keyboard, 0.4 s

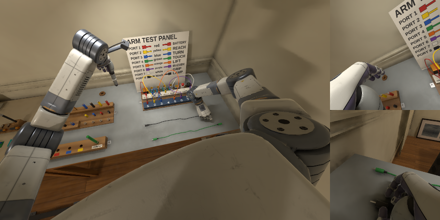R 323 738 432, 50 86 12, 23 0 -97, 11, tips 17 29 107, 18 66 108, 6 44 74, -10 40 66, -21 39 60. L -255 385 445, 0 100 0, 46 0 -89, 96, tips 15 12 123, 21 -106 124, 4 -106 125, -13 -107 122, -28 -104 102. Base. Camera 741, 0 84 54, 100 0 0

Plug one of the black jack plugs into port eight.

R> d2 s8
